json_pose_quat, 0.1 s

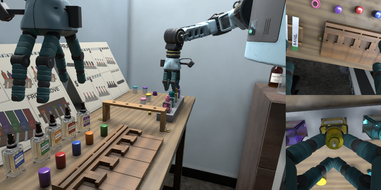R 334 -302 87, 0 0 -100, 26 96 0, 16, tips 19 -15 130, 19 17 130, -19 5 130, -19 -5 130. L 538 284 219, 0 0 -100, 0 -100 0, 112, tips 19 66 131, 19 -66 131, -19 -66 131, -19 66 131. Base. Camera 349 613 301, 11 -96 -27, -99 -13 4
{"right": {"position": [0.334, -0.302, 0.087], "rotation": [0.002, -0.133, -0.991, -0.002], "gripper": 0.016, "thumb": [0.019, -0.015, 0.130], "index": [0.019, 0.017, 0.130], "middle": [-0.019, 0.005, 0.130], "ring": [-0.019, -0.005, 0.130]}, "left": {"position": [0.538, 0.284, 0.219], "rotation": [0.000, -1.000, 0.000, 0.001], "gripper": 0.112, "thumb": [0.019, 0.066, 0.131], "index": [0.019, -0.066, 0.131], "middle": [-0.019, -0.066, 0.131], "ring": [-0.019, 0.066, 0.131]}, "base": [0.000, 0.000, 0.000]}

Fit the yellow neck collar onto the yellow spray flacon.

{"right": {"position": [0.334, -0.302, 0.089], "rotation": [-0.001, -0.133, -0.991, -0.001], "gripper": 0.001, "thumb": [0.019, -0.001, 0.125], "index": [0.019, -0.004, 0.121], "middle": [-0.019, -0.015, 0.119], "ring": [-0.019, 0.014, 0.119]}, "left": {"position": [0.538, 0.284, 0.220]}}
